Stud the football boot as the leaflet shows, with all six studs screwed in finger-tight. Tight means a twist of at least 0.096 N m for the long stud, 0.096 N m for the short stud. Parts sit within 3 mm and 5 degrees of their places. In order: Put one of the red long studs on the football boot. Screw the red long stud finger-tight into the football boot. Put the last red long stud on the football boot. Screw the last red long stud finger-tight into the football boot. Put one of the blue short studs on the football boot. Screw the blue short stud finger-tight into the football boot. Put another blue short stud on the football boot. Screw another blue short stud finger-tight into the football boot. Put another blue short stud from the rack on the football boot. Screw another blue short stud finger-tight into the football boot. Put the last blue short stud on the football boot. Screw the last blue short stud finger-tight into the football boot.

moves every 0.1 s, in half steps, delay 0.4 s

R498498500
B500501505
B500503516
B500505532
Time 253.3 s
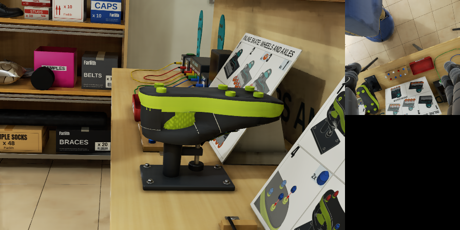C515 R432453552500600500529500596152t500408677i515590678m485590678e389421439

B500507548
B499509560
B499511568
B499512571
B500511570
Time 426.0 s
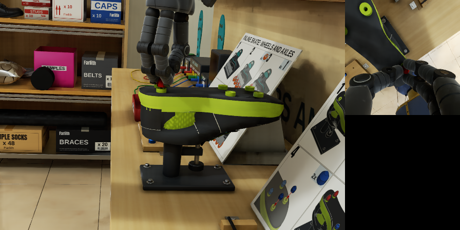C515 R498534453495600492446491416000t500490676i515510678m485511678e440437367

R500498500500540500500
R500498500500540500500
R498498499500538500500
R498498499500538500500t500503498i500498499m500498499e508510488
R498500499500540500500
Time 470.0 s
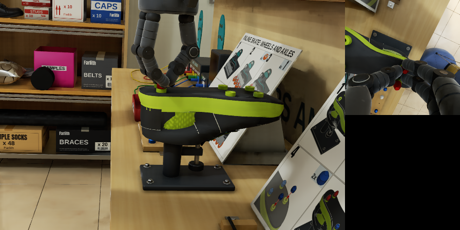C515 R498535452500600500407500463000t500489676i515508677m485508677e441443356

R495498497500598500500e513512493
R494498499500598500500
R494500499500596500500e510512494
R493500501499594502500e487492503
R492500503499594502500e484488505
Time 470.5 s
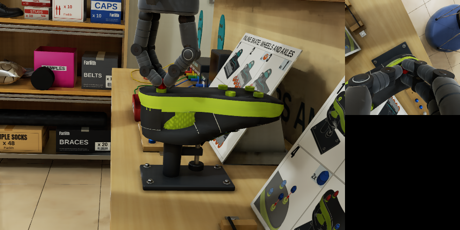C515 R498535451500600500414500550000t500489676i515508677m485508677e444446354

R492500503500596500500
R494500504500598500500e511512492
R494500504500598500500
R495500506500592500500e498500499
R495500506500580500500e474478507
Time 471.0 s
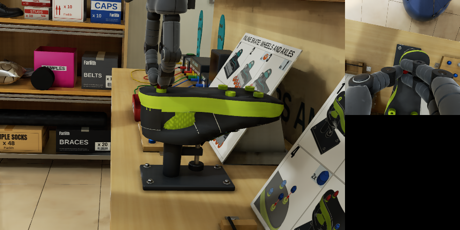C515 R497535451500600500483500599000t500490676i515504675m485509677e444446354

R496500507500564500500e474478507
R497500505500548500500
R497500505500530500500
R497500505500514500500
hold
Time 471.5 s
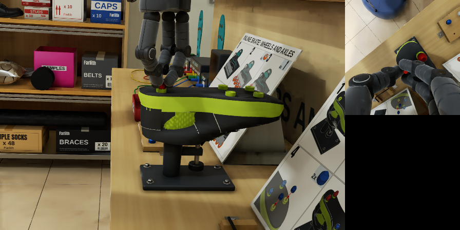C515 R496535451500600500560500580000t500490676i515503675m485508677e442445354

hold
R497498501500500500500
hold
R498498504
hold
R497498501500500500500
hold
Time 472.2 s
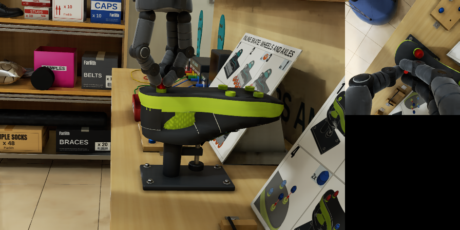C515 R495535451499600499574501567000t500491675i515504675m485508677e442444354

hold
Ri500501501m500497499
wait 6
R502500505t500499499i500505501m500501500e495496502
R504500506501498498500t500494501i500509502m500506501
Rt500492501i500512503m500509501
Rt500492502i500514504m500510502e498498499
Rt500495501i500512503m500508502
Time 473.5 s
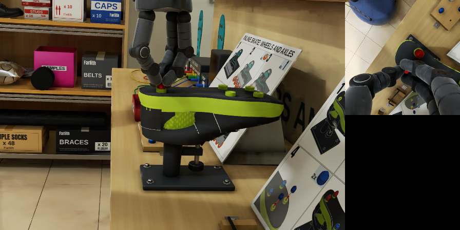C515 R495535451499600500574501567000t500491675i515504675m485508677e441444354

R499498502t500498500i500508502m500502501
R503498499i500501500e492496503
R505496498t500501500i500498500
Ri500497499
hold
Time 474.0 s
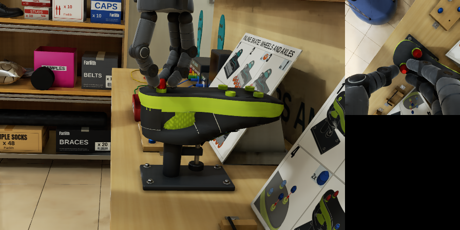C515 R496535452500600500574500567013t500482677i515518678m485517678e440443355

hold
R501498503t500495500i500504500m500504500
R502500501i500504500
R502500501t500496500
R499502502
R499502502
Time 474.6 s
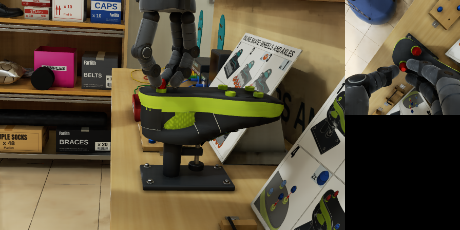C515 R497535451500600500574500567012t500483677i515517678m485517678e439442356

hold
hold
hold
R496498503t500506500i500495500m500494500
hold
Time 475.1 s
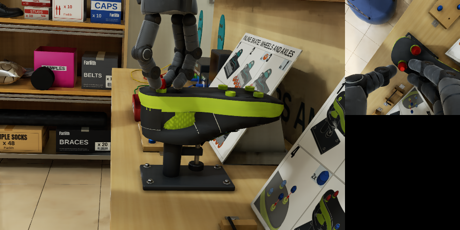C515 R498536451500600500574500567020t500478677i515521678m485520679e439442356

Rt500506500i500495500m500494500
Rt500500499i500495500m500494500
Rt500500499i500495500m500494499
Ri500500499m500494499
Rt500503499i500497499m500498499
Rt500510497i500493498m500495498
Rt500514494i500489496m500492496
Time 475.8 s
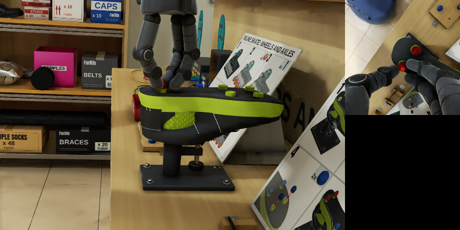C515 R498536451500600500574500567010t500482677i515516678m485514679e439442356

Rt500509497i500493497m500496498
Rt500506498m500500499
Rt500507497i500492497m500501500
Rt500509497i500491497m500499500
Rt500507497i500492497m500500501
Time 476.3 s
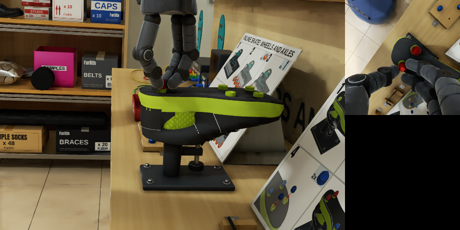C515 R498536451500600500574500567004t500483676i515515678m485506676e440442356

Rt500509497i500491497m500499500
R499498502500502500500t500511495i500489496m500498499
R499498502500506500500t500513495m500496498
R499498502500508500500t500514494i500487495m500496498e498498499
R499498502498510499500
R498498504498510499500t500514494i500486495m500497499
R499500502500510500500
R499500502500510500500m500499500
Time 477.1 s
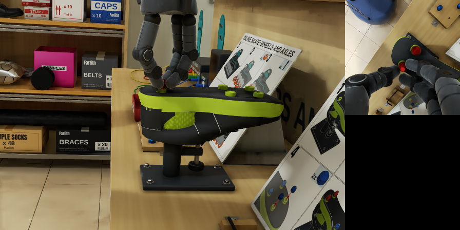C515 R498536451500600500575500566002t500484676i515514678m485503675e440442356

R497500501500510500500
R497500501500510500500
R499498502500510500500
R499500502500510500500
R497500501500510500500
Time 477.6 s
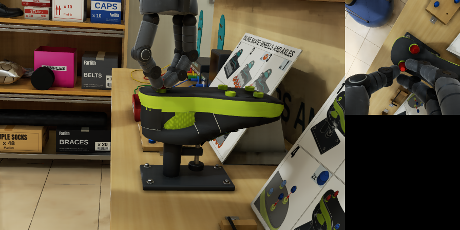C515 R498536451500600500581500559000t500485676i515514678m485500673e440442356

R497500501498508499500
R499500502498506499500
R499500502500504500500
R499500502500504500500
R499500502500504500500
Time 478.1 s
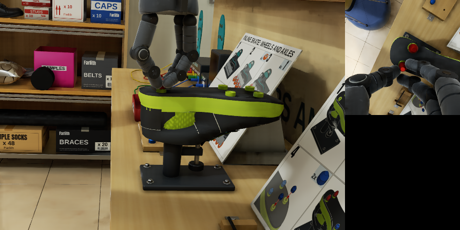C515 R498536451499600500585500552000t500485676i515514678m485500674e440443355

R499500502498504499500
R499500502498504499500
R499500502500504500500
R499500502500504500500
R499500502500504500500
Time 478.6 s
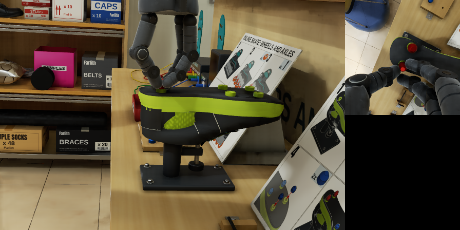C515 R498536451500600500587500549000t500485676i515514678m485500674e440443355

R499500502498506499500
hold
R499500502500504500500
R499500502500504500500
R499500502500504500500
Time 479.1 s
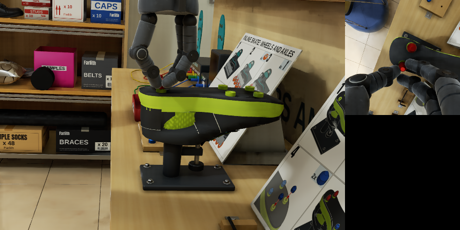C515 R498536451500600500588500547000t500485676i515514678m485500674e440443355

R499502502500504500500
R499502502500504500500
R499502502498504499500
R499502502498504499500
R499502502500504500500
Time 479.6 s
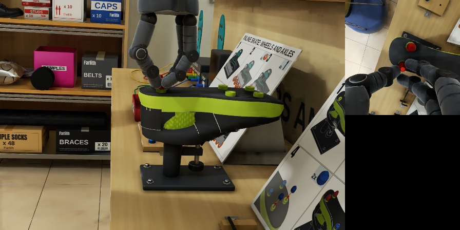C515 R498536451500600500590500544000t500485676i515514678m485500674e441443355

R499500502500504500500
R499500502498504499500
R499500502498504499500
R499500502500504500500
R499500502500506500500e497502496
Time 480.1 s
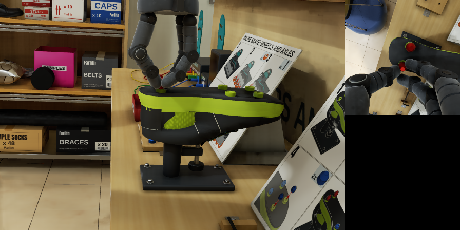C515 R498536451500600500591500541000t500485676i515514678m485500674e441443355

R499500502500508500500
R499500502498510499500
R499500502498510499500
R496500503500512500500
R497500501500512500500
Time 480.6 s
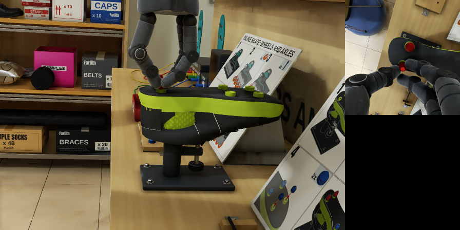C515 R498536451500600500592500538000t500485676i515514678m485500674e441443355

R499500502500510500500
hold
R499500502500504500500
R499500502498504499500
R499500502498504499500
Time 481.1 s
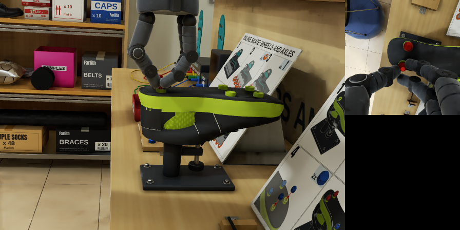C515 R497536451500600500595500530000t500485676i515514678m485500674e441444355

R499500502500504500500
R499500502500506500500
hold
R499500502498504499500
R499500502500504500500
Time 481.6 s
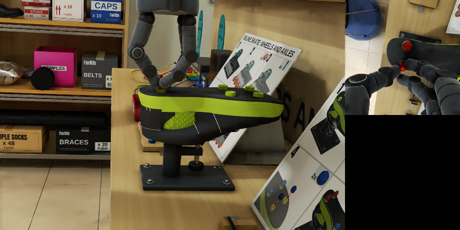C515 R497536451500600500596500527000t500485676i515514678m485500674e441444355

R497498501500500500500
Rt500512495i500486494
hold
hold
hold
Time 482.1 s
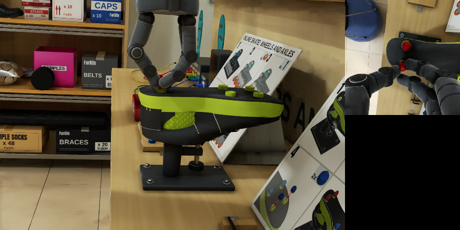C515 R497536451500600500597500524000t500485676i515514678m485500674e441444354

Rt500507497i500491497
Rt500501500i500498500
R499498502t500499500i500501500m500501500
Rt500497500i500502500m500503500
Rt500497499i500504499m500505500
Rt500494500i500506500m500511502
R496498503t500492500i500507500m500515503
Rt500494501i500504500m500515503
Rt500499501
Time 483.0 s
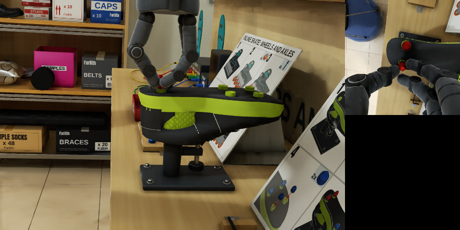C515 R497536450500600500597500524003t500483676i515516678m485501674e441444354

Rm500506502
R499496502m500503501
R499490502m500502501
R496480503
R496470503
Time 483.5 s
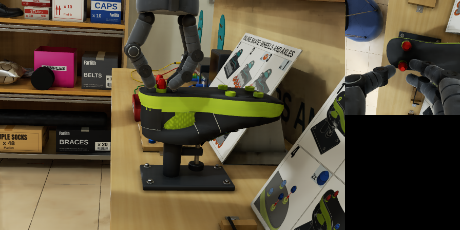C515 R497536451500600500597501524022t500476677i515522678m485519677e441444354

R496466503m500501500
R499464502
R499464502e482486509
R497470501
R496480500
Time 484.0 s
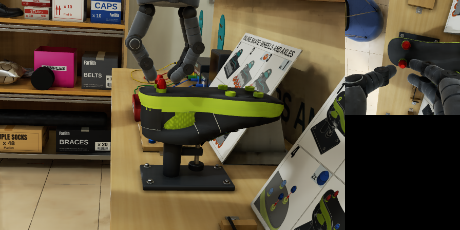C515 R497531451500600500597500524022t500477677i515522678m485521678e440443355

R497490501
hold
hold
hold
Rt500493502i500507502m500507502
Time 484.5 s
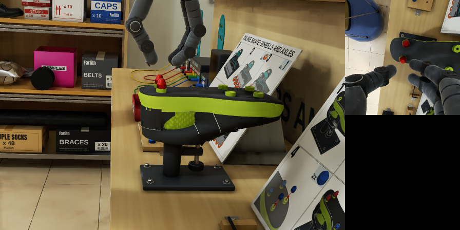C515 R497525450500600500597500524022t500477677i515522678m485522678e436440357

Rt500477506i500526506m500526506
Rt500450505i500547505m500545505
Rt500445499i500552499m500558498
Rt500457494i500545494m500542495
Rt500477494m500527494
Rt500488497
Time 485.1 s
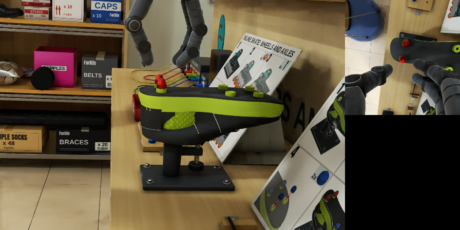C515 R497524450500600500597500524051t500463681i515537683m485536683e436439358

Rt500493498
hold
R499498502500498500500t500503500i500497500m500497500
R498496504500492500500t500512500i500489500m500489500
R497494505500482500500t500512500i500489500m500489500
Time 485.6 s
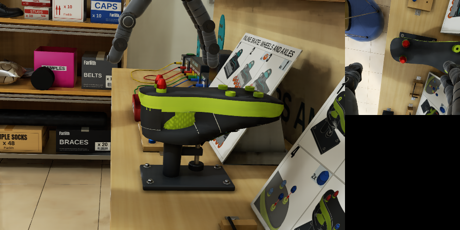C515 R497524450500600500597500524152t500409677i515590678m485589678e436439358

R496492512500470500500t500510499i500490499m500490499
R496492516500458500500t500508499i500490499m500490499e496490513
R496492521500444500500t500507500i500489500m500489500
R495490524498434499500t500506500i500488500m500488500
R495486529498428499500t500506500i500488500m500488500e489482526
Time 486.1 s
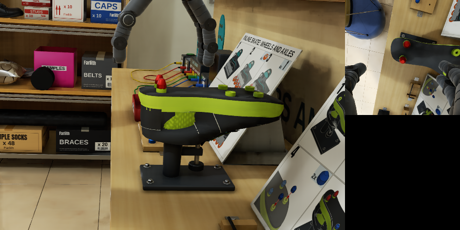C515 R497524451499600500594501533137t500419677i515579679m485579679e436439358

R495484533500428500500t500507500i500488500m500488500
R494486535500428500500t500508500i500488500m500488500e488482528
R495490538500428500500t500508500i500488500m500488500
R496490543500428500500t500509500i500488498m500488498e492482534
R496490547500428500500t500509500i500488492m500488492
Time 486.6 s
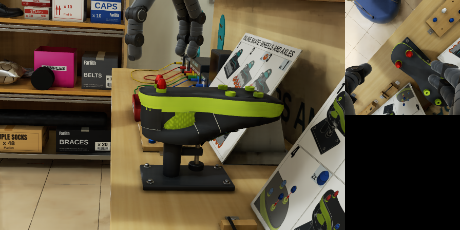C515 R497522457500600499562501579110t500430677i515562678m485562678e434435364

R494492548500428500500t500510500i500488487m500488487e493482537
R493494550500426500500t500510500i500488485m500488485
R494496553500428500500t500510498i500489490m500489490e522502527
R493500555502428501500t500512490i500490494m500490494
R495506555502428501500t500512485i500491498m500491498
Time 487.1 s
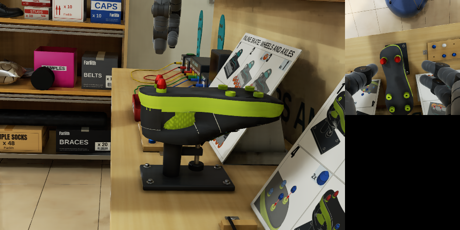C515 R496520467500600498500502600078t500442677i515543673m485543673e431430374

R493508559500428500500t500511484e522500536
R491516563500428500500t500510490e539510533
R495524560500428500500t500508496
R494530553502428501500t500507499
R489534548502428501500t500505500e540518518
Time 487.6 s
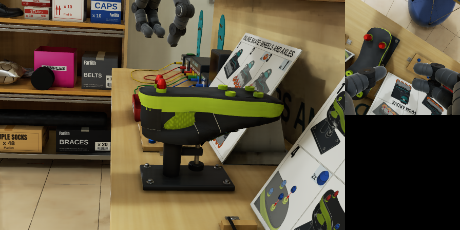C515 R495520481500600499438501578043t500461665i515527660m485527660e434428384

R489540544501426498500t500497501i500499500m500499500
R495544538501428498500t500502500i500500501m500500501
R493548532500428500500i500501500m500501500
R493552528502428501500t500504500m500501500
R496554522502428501500
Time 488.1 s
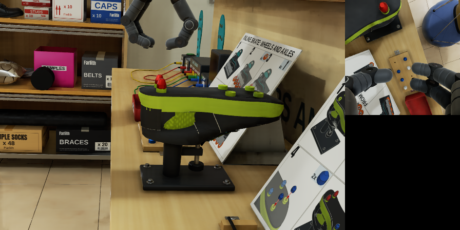C515 R493528495500600499403501523030t500472658i515524660m485524660e442429393

R498552517500428500500
R497552514500428500500e513504515
R497550510502428501500i500499500
R496548507502428501500
R497548505500428500500e510504512
